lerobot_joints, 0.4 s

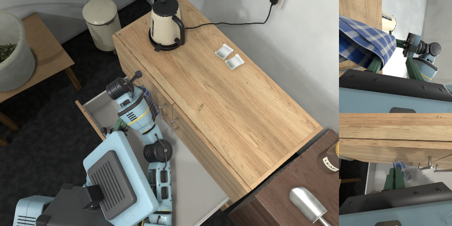R joints 145 -4 -52 49 35 -112 -119, 763 -78 520, 47 -26 -84, -47 -88 1, 4. L joints 63 -10 -27 107 -22 2 -69, 646 -20 446, 70 -37 61, -53 29 80, 58. Torso joints 54. Camera 121 -319 1767, 39 7 -92, 12 -99 -2
{"right_j1.pos": 145.2, "right_j2.pos": -4.0, "right_j3.pos": -51.5, "right_j4.pos": 48.8, "right_j5.pos": 34.7, "right_j6.pos": -111.6, "right_j7.pos": -119.2, "right_grip.pos": 3, "left_j1.pos": 63.2, "left_j2.pos": -10.3, "left_j3.pos": -26.5, "left_j4.pos": 106.9, "left_j5.pos": -22.5, "left_j6.pos": 1.6, "left_j7.pos": -69.0, "left_grip.pos": 53, "t1.pos": 53.9}

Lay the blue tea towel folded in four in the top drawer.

{"right_j1.pos": 146.0, "right_j2.pos": -4.4, "right_j3.pos": -51.4, "right_j4.pos": 47.6, "right_j5.pos": 34.8, "right_j6.pos": -111.4, "right_j7.pos": -119.7, "right_grip.pos": 5, "left_j1.pos": 63.9, "left_j2.pos": -11.4, "left_j3.pos": -27.5, "left_j4.pos": 99.4, "left_j5.pos": 3.4, "left_j6.pos": 13.0, "left_j7.pos": -96.6, "left_grip.pos": 53, "t1.pos": 54.5}
